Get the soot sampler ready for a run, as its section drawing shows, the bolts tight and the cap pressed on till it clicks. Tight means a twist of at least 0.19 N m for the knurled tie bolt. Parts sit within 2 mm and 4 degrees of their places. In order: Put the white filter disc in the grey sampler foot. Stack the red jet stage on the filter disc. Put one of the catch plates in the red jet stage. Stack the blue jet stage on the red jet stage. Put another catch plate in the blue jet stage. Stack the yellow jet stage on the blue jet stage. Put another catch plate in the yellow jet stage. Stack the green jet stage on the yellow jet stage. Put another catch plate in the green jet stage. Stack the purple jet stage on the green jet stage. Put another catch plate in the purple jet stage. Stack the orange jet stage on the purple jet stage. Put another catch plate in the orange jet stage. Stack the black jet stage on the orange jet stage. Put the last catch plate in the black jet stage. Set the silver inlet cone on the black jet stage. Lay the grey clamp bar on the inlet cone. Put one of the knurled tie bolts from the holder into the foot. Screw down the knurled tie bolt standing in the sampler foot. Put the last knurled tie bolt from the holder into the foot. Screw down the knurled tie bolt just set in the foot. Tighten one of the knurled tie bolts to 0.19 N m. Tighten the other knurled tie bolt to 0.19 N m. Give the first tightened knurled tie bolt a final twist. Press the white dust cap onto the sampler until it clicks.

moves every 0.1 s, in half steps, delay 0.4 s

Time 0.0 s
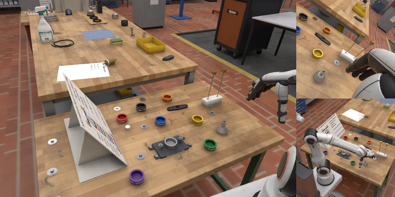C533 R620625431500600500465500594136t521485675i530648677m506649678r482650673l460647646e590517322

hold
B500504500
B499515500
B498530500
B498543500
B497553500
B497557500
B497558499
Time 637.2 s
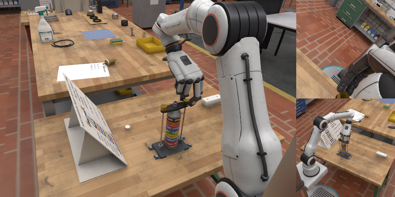C533 R542620438500600500556500417015t518548676i534582677m509586677r486558582l470558574e543531364

hold
hold
Rt507518495i498494498m499491496
Rt502504499i500499499m500498499r500499500
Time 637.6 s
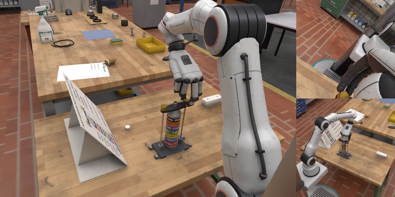C533 R542620438500600500540500408015t518548676i534582677m509587677r486560580l469559572e545532366

Rt500499500i500501500m500501500
Rt500499500i500501500m500502500
Rt500499500i500502500m500502500
Rt500498500i500503500m500503500
Rt502496500i500506500m500504500r500499502l500499502
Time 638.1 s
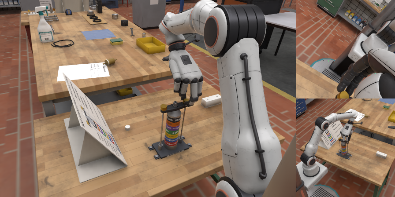C533 R542620438500600500538500408017t518547676i534583677m509587677r486560580l469559572e545532367

Rt503495500i500506501m500503500r501496505l501496504
Rt503497500i500505501r500498508l500499506
Rl501499504
Rr500500504l500501506
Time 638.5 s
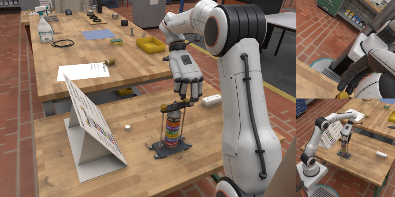C533 R542620438500600500538500407022t518544676i534585677m509590678r486560580l469559572e545532366

Ri500501500r500500503l501498506
Rr500500503
Rr500500503l501499503
Rr500500503
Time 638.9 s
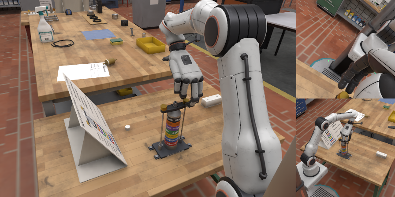C533 R542620438500600500538500407030t521540676i534591678m509592678r486557588l469557578e545532367

R501498497500498500500r500500503
R501498497500492500500
R502498499500484500500
R500498500500476500500
R499498498500470500500
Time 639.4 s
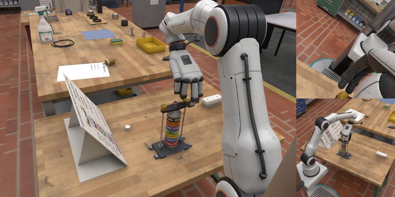C533 R542620438500600500538500407030t521540676i534592678m509592678r486557592l470556584e545532367

R499498498500466500500
R501498497500466500500
R499498498502468499500
R499498498502468499500
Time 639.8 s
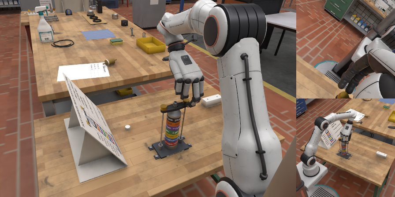C533 R542620438500600499548500412030t521540676i534592678m509592678r486557594l470556584e544532365

R499498498500468500500
R499498498500468500500
R501498497500468500500
R501496497500470500500
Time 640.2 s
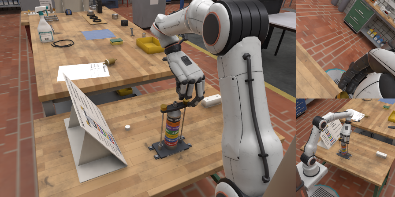C533 R542620438500600500569500427030t521540676i534592678m509592678r486557594l470556584e543529361

R501496497502474499500
R502498499502482499500
hold
hold
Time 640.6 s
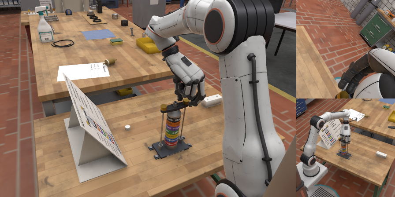C533 R541620438500600499584500446030t521540676i534592678m509592678r486557594l470556584e542526356

hold
R501498497
Rt500503500i500497500m500497500
Rt500504500i500496500m500496500
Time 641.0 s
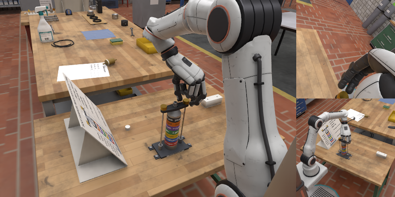C533 R541620438500600499591500458030t521540676i534592678m509592678r486557594l470556584e542525353

Rt500504500i500496500m500496500
Rt500504500i500495500m500495500
Ri500495500m500496500
Rt500503500i500495500m500499500
R502498499500502500500t500498500i500495500m500501500
R502498499500506500500t500501500i500499500m500498500
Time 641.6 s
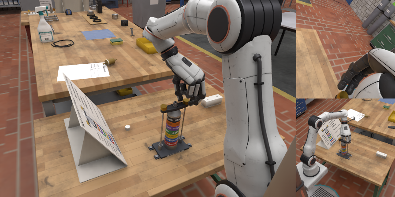C533 R541619438500600500591500458023t521544676i534588678m509589678r486557594l470556584e542525353

R501500497500514500500t501512497i499495498m499493498r500500498l500500498
R501500497500522500500t502519495i498492497m499490496r500500496l501500496
R502500499500526500500r500500496
R504498498501528502500t502518494i498492497m500491496r500500496l501501496
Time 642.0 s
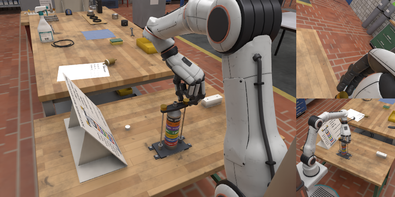C533 R541619438500600500591500458019t521545677i534584678m509588678r486557594l470556584e542525353

R504498498501528502500t504518494r500500496l501501496
R503498496498528501500t505519494m500490496r500500496
R503498496498528501500t507522493i498492497m499488495r500501496l500501497
R503498496500528500500t507525491i498490496m499487494r500501496l500500497
